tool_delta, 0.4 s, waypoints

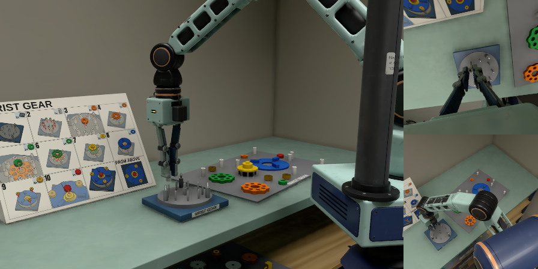R -83 289 1011, 0 100 0, 68 0 74, 13. Base. Camera 386, 0 19 98, 100 0 0

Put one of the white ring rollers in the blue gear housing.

R500500505500500500497 B500500500
